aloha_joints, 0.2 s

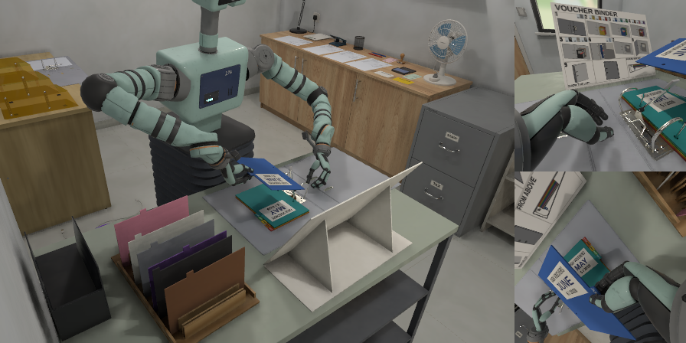R joints 100 87 -109 120 143 -38 127, 438 -175 962, 13 97 -23, -3 -23 -97, 0, tips 13 34 104, 18 44 104, 4 44 105. L joints 39 51 -49 106 64 -36 70, 490 80 836, -11 -70 -71, -99 16 0, 13, tips 13 -26 105, 18 -52 105, 4 -53 105. Torso joints 230. Base. Camera 1146 -902 1601, -58 62 -53, 72 70 3
[0.679, 0.897, -0.847, 1.858, 1.118, -0.631, 1.218, 0.17, 0.013, -0.026, 0.105, 0.018, -0.052, 0.105, 0.004, -0.053, 0.105, 1.738, 1.517, -1.909, 2.089, 2.501, -0.668, 2.224, 0.00, 0.013, 0.034, 0.104, 0.018, 0.044, 0.104, 0.004, 0.044, 0.105, 0.230, 0.000, 0.000, 0.000]

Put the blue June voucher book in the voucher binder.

[0.679, 0.897, -0.847, 1.858, 1.118, -0.630, 1.217, 0.17, 0.012, -0.026, 0.105, 0.018, -0.052, 0.106, 0.004, -0.053, 0.105, 1.663, 1.460, -1.911, 2.083, 2.446, -0.539, 2.187, 0.00, 0.015, 0.050, 0.096, 0.017, 0.034, 0.100, 0.004, 0.038, 0.102, 0.230, 0.000, 0.000, 0.000]
